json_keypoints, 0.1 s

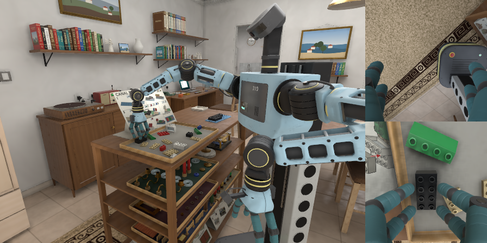R 564 -352 43, 0 0 -100, -68 74 0, 30, tips 18 -23 131, 19 23 131, -19 23 131, -19 -23 131. L 283 342 -1, 0 0 -100, 0 -100 0, 112, tips 19 66 131, 19 -66 131, -19 -66 131, -19 66 131. Base. Camera 544 734 421, -19 -94 -27, -98 20 -2
{"right": {"points": [563.7, -352.8, 162.6, 580.6, -370.7, 42.5, 546.6, -333.7, 42.7], "thumb": [18.4, -23.4, 131.2], "index": [18.6, 23.0, 131.0], "middle": [-18.6, 22.8, 131.3], "ring": [-18.6, -23.2, 131.4]}, "left": {"points": [283.0, 342.2, 119.0, 283.1, 276.5, -1.1, 283.0, 408.2, -0.9], "thumb": [18.5, 66.1, 131.0], "index": [18.6, -66.1, 131.0], "middle": [-18.6, -66.1, 131.0], "ring": [-18.6, 66.1, 131.0]}, "base": [0.0, 0.0, 0.000]}

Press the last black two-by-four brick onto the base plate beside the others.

{"right": {"points": [563.1, -352.6, 154.4, 580.2, -370.6, 34.3, 546.0, -333.5, 34.5], "thumb": [18.4, -23.8, 131.4], "index": [18.6, 23.0, 131.6], "middle": [-18.6, 23.1, 131.4], "ring": [-18.6, -23.6, 131.4]}}
